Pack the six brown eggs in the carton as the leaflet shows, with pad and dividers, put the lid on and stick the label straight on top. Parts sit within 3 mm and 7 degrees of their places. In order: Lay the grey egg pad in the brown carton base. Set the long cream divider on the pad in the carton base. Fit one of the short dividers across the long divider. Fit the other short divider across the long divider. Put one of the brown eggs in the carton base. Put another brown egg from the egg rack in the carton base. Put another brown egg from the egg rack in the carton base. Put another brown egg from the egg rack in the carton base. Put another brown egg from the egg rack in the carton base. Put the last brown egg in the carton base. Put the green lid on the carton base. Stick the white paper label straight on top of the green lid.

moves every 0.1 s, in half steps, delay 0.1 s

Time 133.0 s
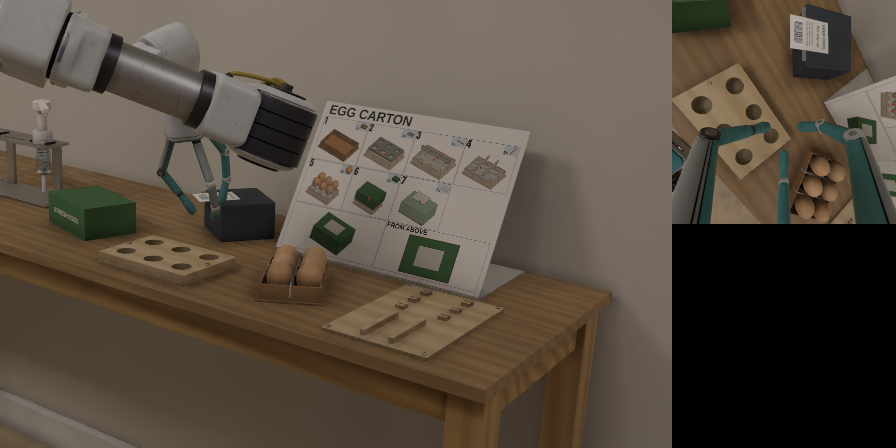C516 R447616665519594528598484486047t500470700i526515699m474515700e478561566

hold
hold
hold
hold
hold
R491496504498494498500t500494500i505503500m495503500
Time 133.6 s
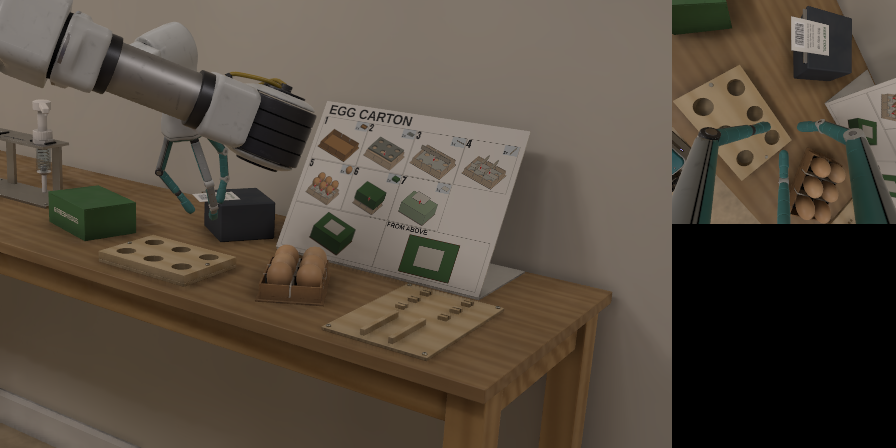C516 R446615665519594528598484486047t500470700i526515699m474515700e477561567

R484496509495486497500t500489500i510506500m490506500
R474496519491474494500t500484500i514508500m486508500
R464496527489464494500t500483500i516509500m485509500
R459494532488458491500t500483500i516509500m485509500
R456492534486454491500t500483500i516509500m485509500
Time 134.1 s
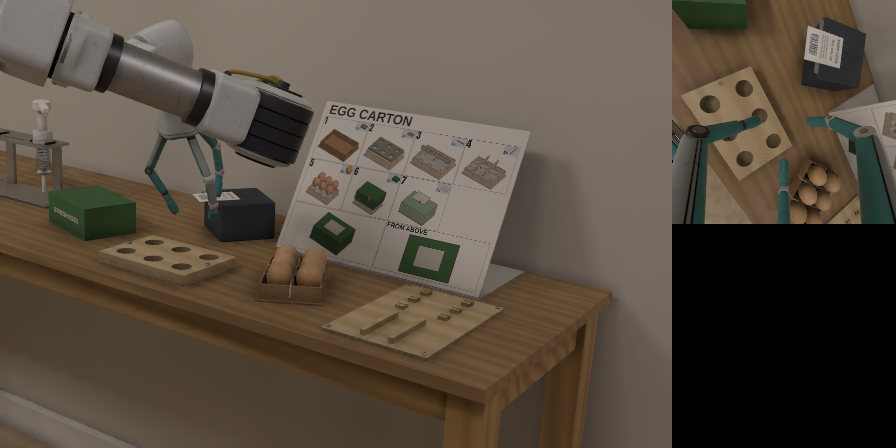C516 R442615669518595526598480504091t500448700i545526700m455526700e476560573

R456494534486452491500t500483500i515509500m485509500
R456494534485452493500t500483500i515509500m485509500
R454494533485452493500t500483500i515509500m485509500
R456492534487452493500e484480550
R454492533487452493500m494503499e484478550
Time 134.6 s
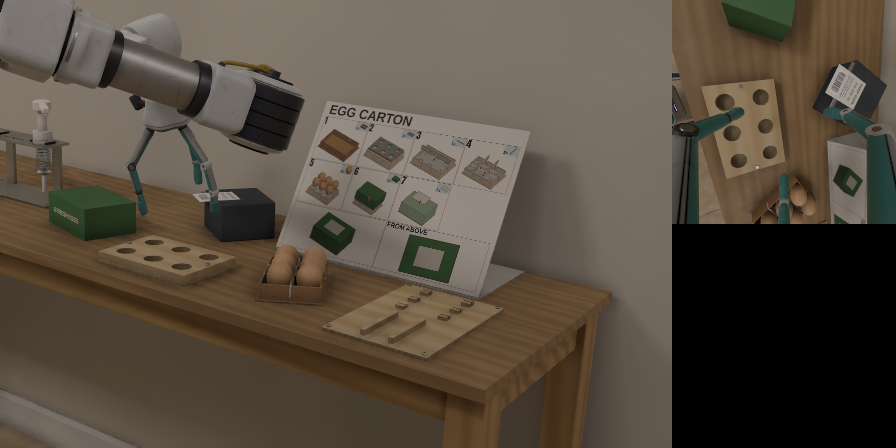C516 R433614675515596522590477537145t500421700i568540700m432539700e472558584

R456492534487452493500
R454494533487452493500
R454494533489452496500
R454494533489452496500
R456494534489452496500
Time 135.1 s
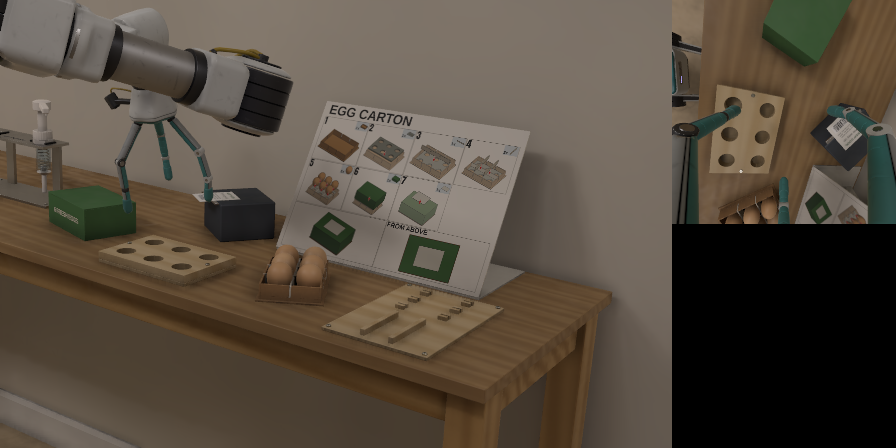C516 R425614682513598518572478566148t500420700i569540700m430540699e468554594

R454494533489452496500
R454494535489450496500
R454492533489450496500
R456494534488450498500
R456494534490452498500e471478543
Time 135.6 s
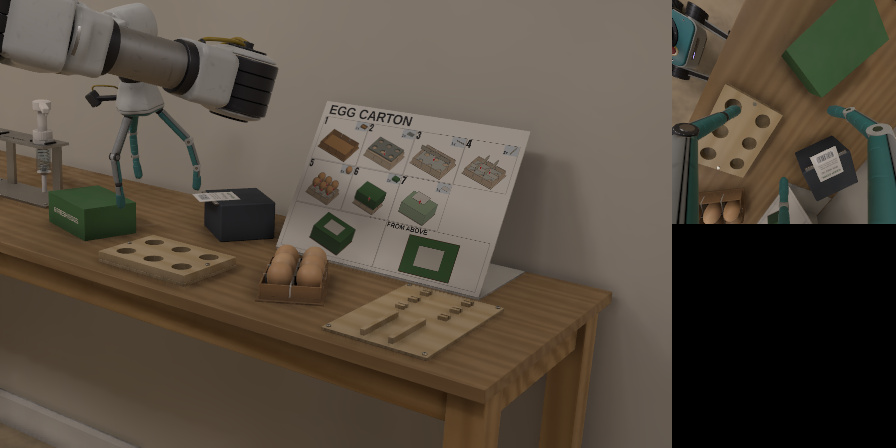C516 R416613688510599514546483587148t500420700i569540700m430540699e462551604

R456494534490452498500
R454494533490452498500
R454492533490450498500
R456494534492450498500
R456494534492450500500
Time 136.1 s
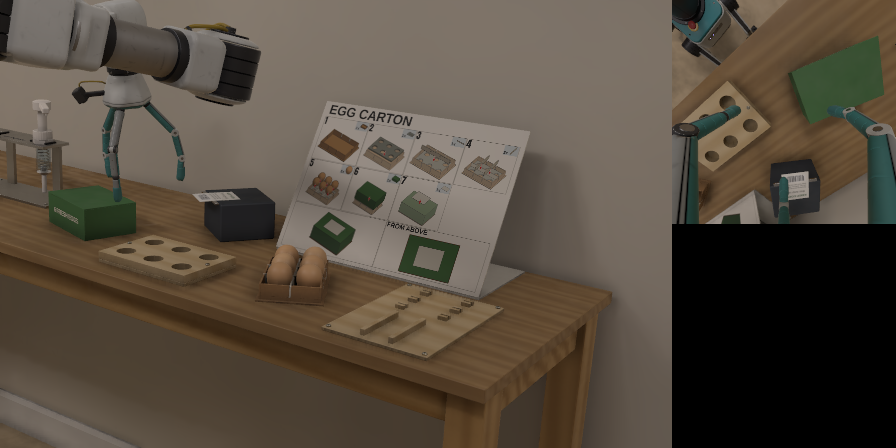C516 R408612695507599510514489598148t500420700i569540700m430540699e455547613

R456494534492452500500
R454494535492452500500
R454494533492452500500
R454494533494450501500
R454494533494450501500
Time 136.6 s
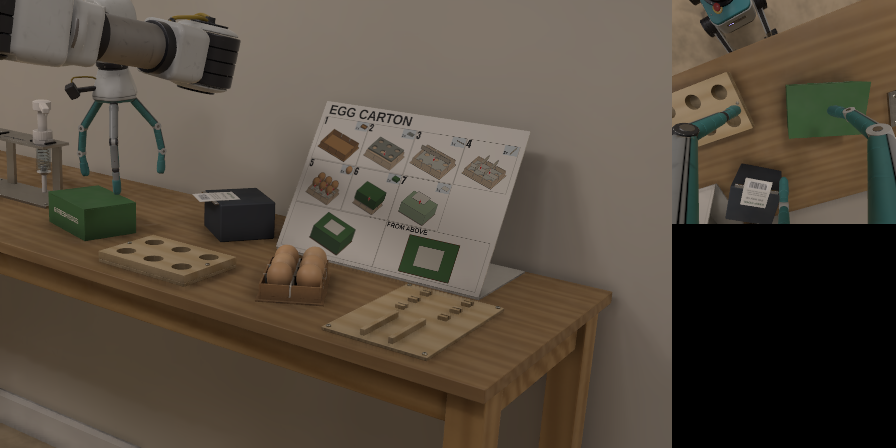C516 R399612701504600506481495598148t500420700i569540700m430540699e446545620

R456494534494450501500
R456494534493450503500
R456494534493452503500
R457496532493454503500e449484530
R461500529495458503500e451486531
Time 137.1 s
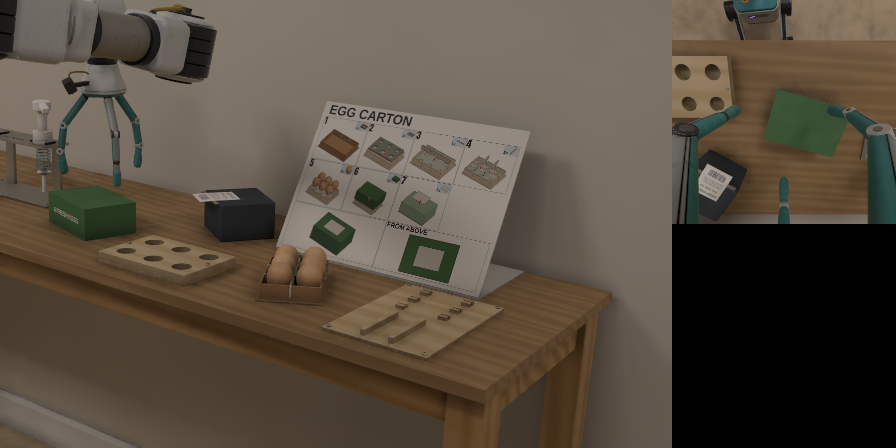C516 R391611708501600501450499587148t500420700i569540700m430540699e436542627

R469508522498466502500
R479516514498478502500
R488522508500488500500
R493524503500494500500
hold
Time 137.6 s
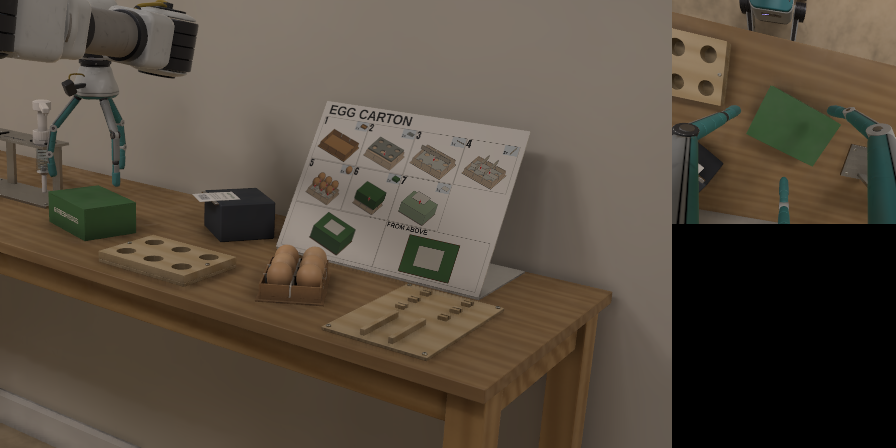C516 R387614711500600500437500578148t500420700i569540700m430540699e431542630

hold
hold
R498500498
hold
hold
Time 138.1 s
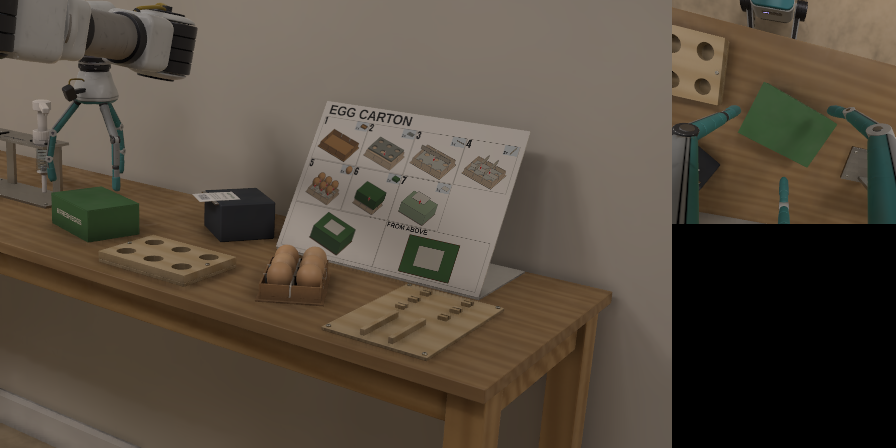C516 R387616711500600500436500577148t500420700i569540700m430540699e431543630

hold
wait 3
R504504491
R512510482
R525518468
R533524460
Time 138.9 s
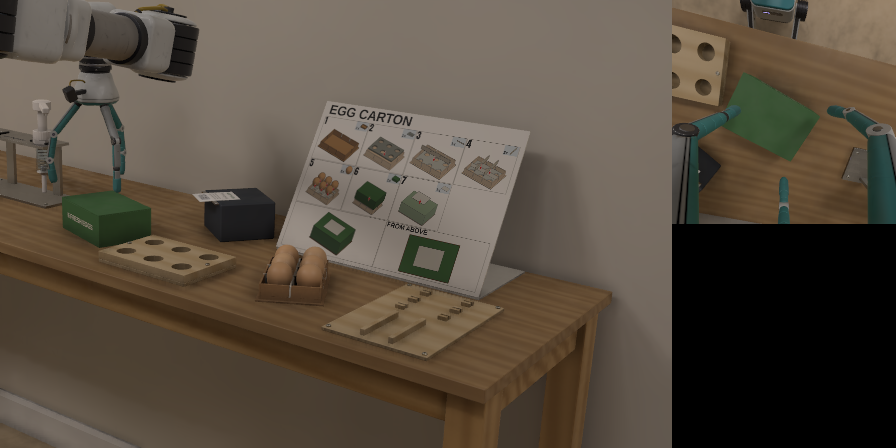C516 R388617710500600500436500577148t500420700i569540700m430540699e434544628

R538528455
R538532455
R527538467
R515544479
R504544491
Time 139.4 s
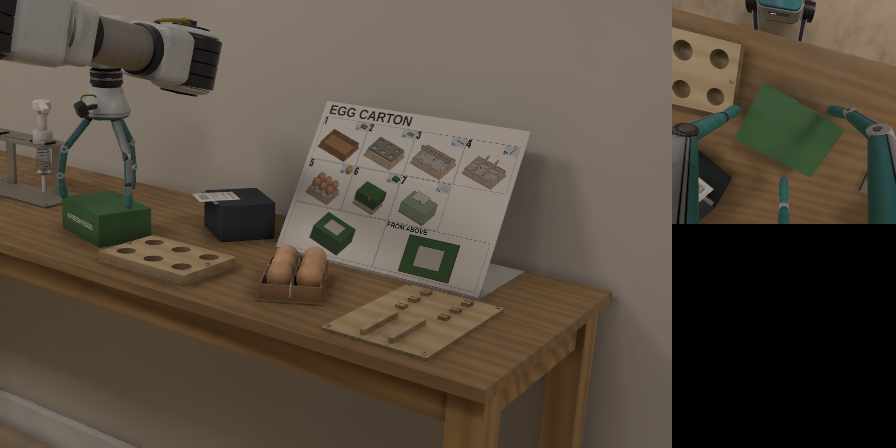C516 R395623702500600500437500577148t500420700i569540700m430540699e442549622

R501538496
R498526498e498508500
hold
hold
hold
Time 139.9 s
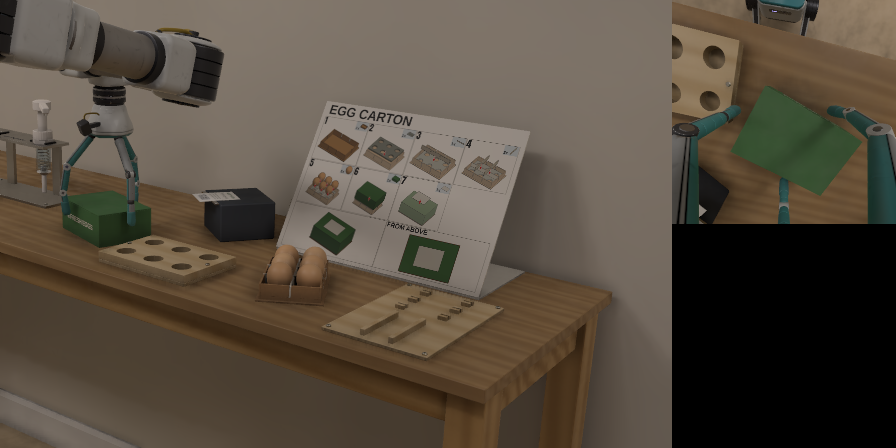C516 R396629701500600500436500577148t500420700i569540700m430540699e442551622

hold
Rt500503499i497498499m505497500
hold
Rt500504500i496497500m505497500
Rt500506500i495497500m505497500
Rt500506500i495497500m505497500
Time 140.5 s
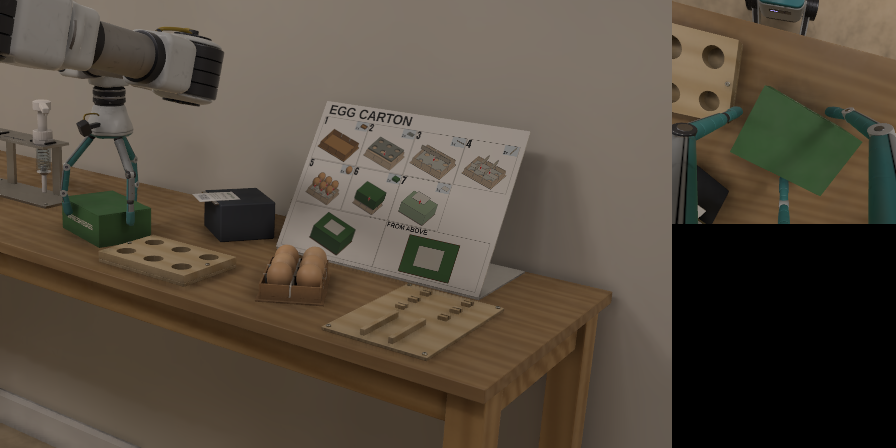C516 R396629701500600500436500577136t500425700i565537699m436537699e442551622

Rt500505500i495497500m505497500
Rt500505500i495497500m505497500
Rt500506500i495497500m505497500
Rt500505500i495497500m505497500
Rt500505500i499500500m501500500
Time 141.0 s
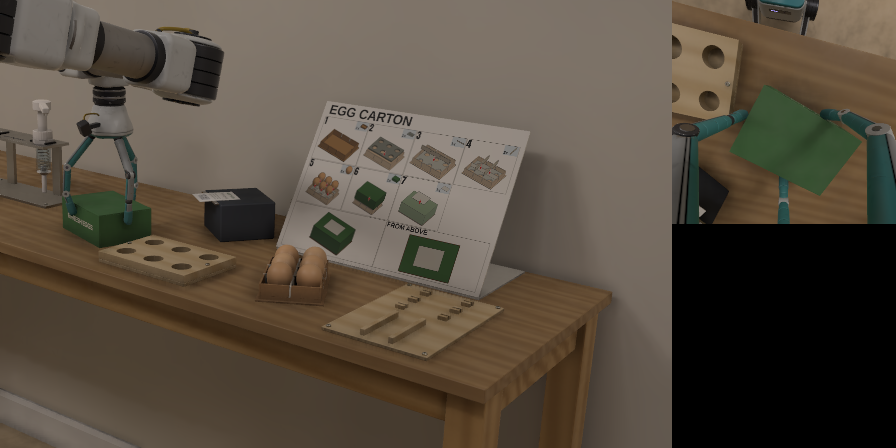C516 R396629701500600500436500577121t500434699i559533699m441533699e442551622

Rt500506500
Rt500504500i493497501m507497501
Rt500505500i489493501m512494501
Rt500503500i488493501m512493501
Ri489495501m511495501
Ri490497501m509496501
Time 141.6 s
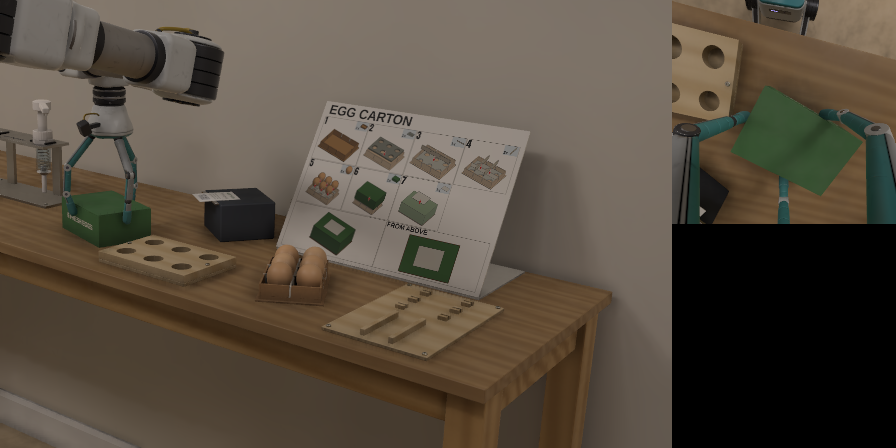C516 R396629701500600500436500577118t500436699i558533699m443532700e442551622

Rt500504501
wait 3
R498486500
R498470500
R498442500
R498416498
R498396498m510497500
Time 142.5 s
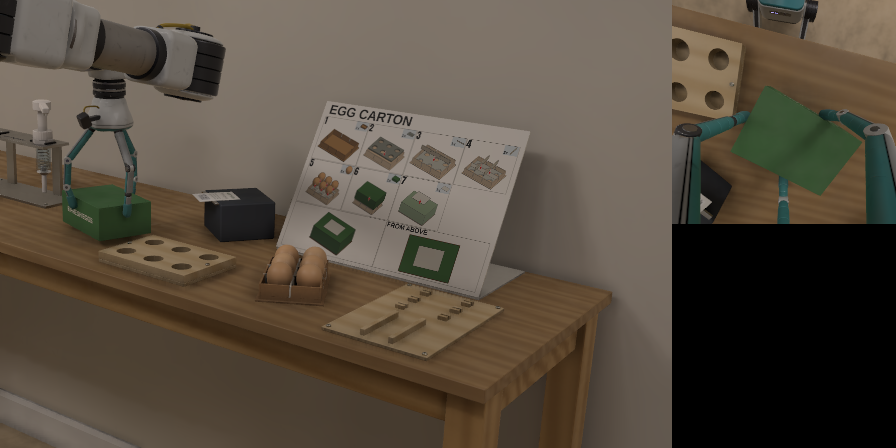C516 R396623701500600500436500577118t500437700i558533700m442532700e443548622

R505390495500502500500
R527408479500508500500
R553432460500516500500e554468464
R582462439498526500500e576482440
R603480427498530500500e587492424
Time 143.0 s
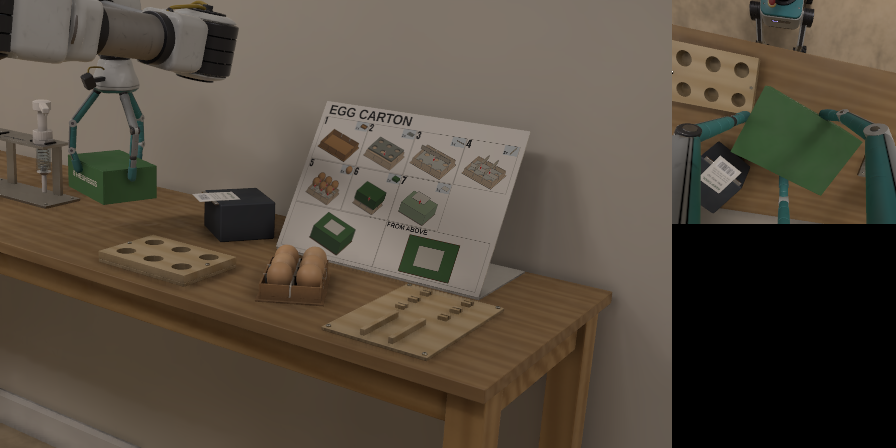C516 R403606697500600501442500581118t500437700i558533700m443532699e451540618

R613492419498534500500e590502412
R615496418500536500500e587506406
R616498416500536500500e582502401
R616498416500536500500i490498500
R618498416498536500500
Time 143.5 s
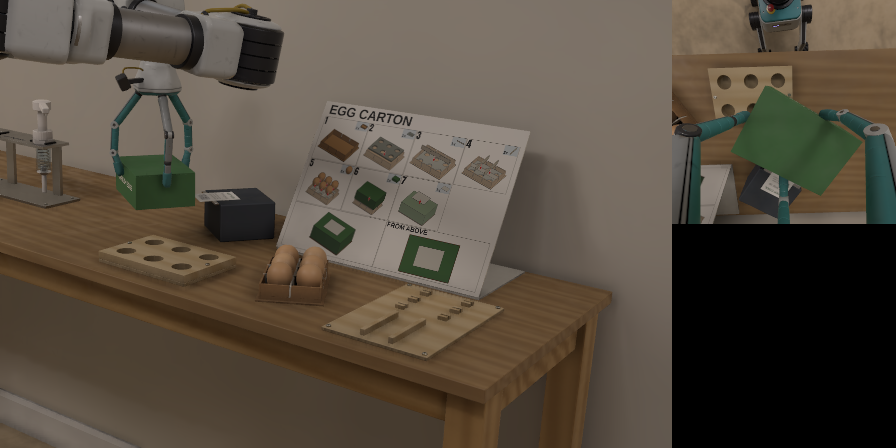C516 R426606681500600501463499593118t500437700i558533700m443532699e468540599

R617498418498536500500
R617498418498536500500
R615496418498534500500
R616496416498534500500
R613498417498534500500e541486392
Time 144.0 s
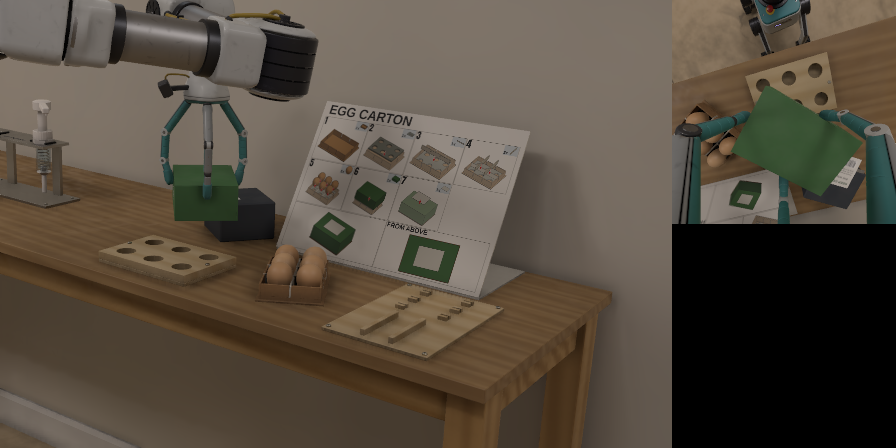C516 R449606665500600500486500599118t500437700i558534699m442533699e479540578

R606500424498532500500m511498501e533488401
R593502434500528500500
R575506446500524498500
R556512458500518498500m510497500
R534518474
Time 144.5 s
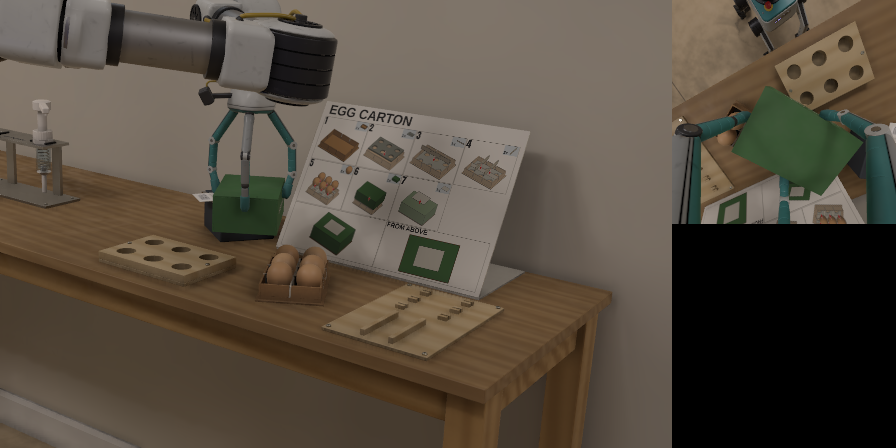C516 R467607652500600500505500600118t500437700i558534699m443533700e484539562

R517522485
R508524493
R500522498500502500500
R498516500
Rt500502500
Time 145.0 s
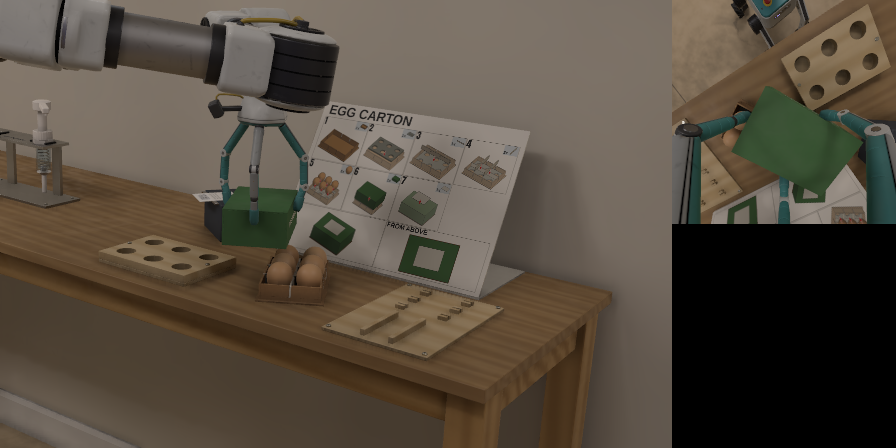C516 R470612650500600500507500600118t500437700i558534699m443533699e484541560

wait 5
Ri489497501
hold
hold
R506496491
R516496481
R534496462498500498500
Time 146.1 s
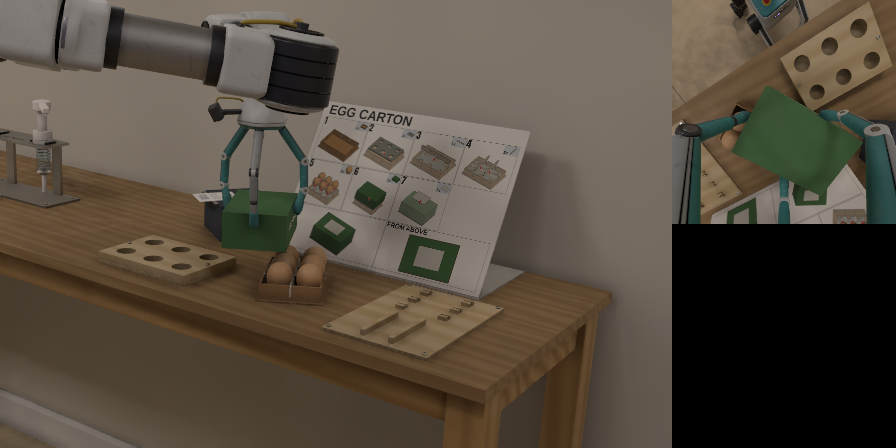C516 R470612650500600500508500600118t500437700i558534700m443533699e484541559

R550498445498498498500
R563498433
R566498430498498498500
R555508442497500495500
R537518459495500495500
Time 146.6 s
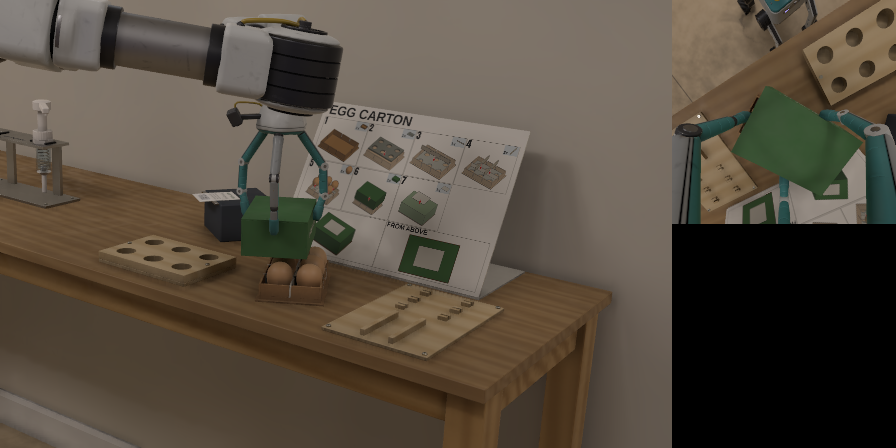C516 R481613639501600499507501600118t500437700i558534700m443533699e486539547

R517532479493500492500e500502492
R504536493493500492500
R496532499
R494526501
R496518499
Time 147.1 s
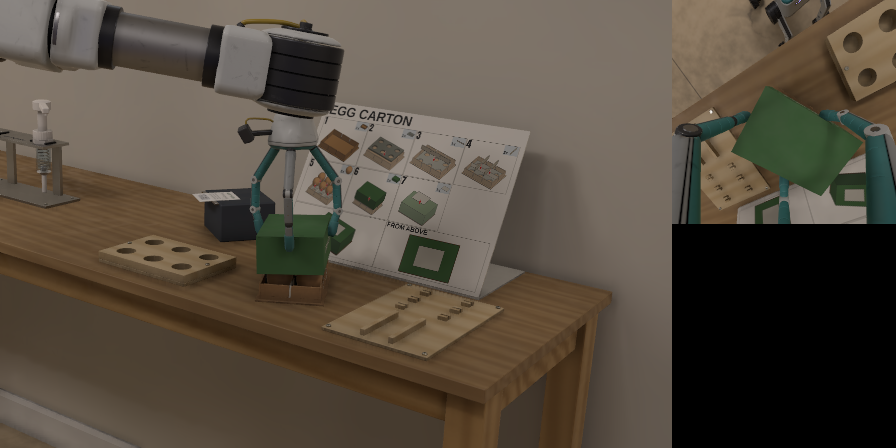C516 R485618636505600496507504600118t500437700i558534700m443533699e485540547

R498512500500500498500
R498506498
R499502496
R501502496502500500500
R501502496504500503500
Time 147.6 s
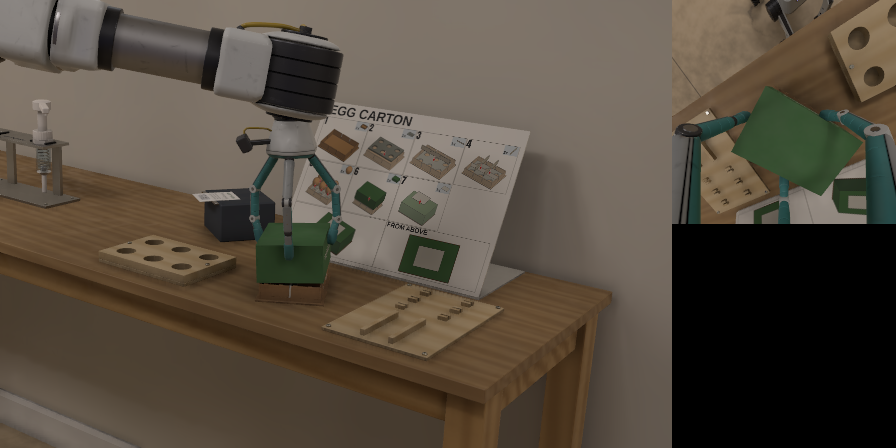C516 R485621635506600496507504600118t500437700i558534700m443533699e485541547

R503504496503500505500
R503506496503500505500
R503506496503500505500
R501506496505500505500
R501504496505500505500
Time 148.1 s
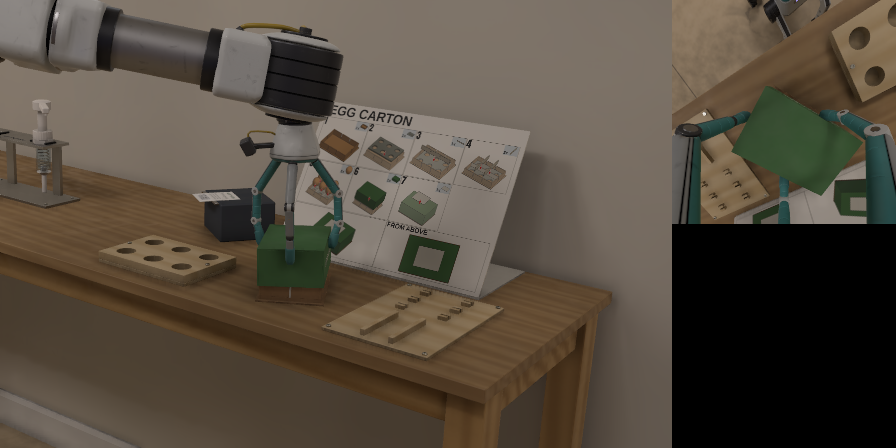C516 R486623635503600498507502600118t500437700i558534700m443533699e485541545

R501504496505500505500
hold
hold
hold
hold
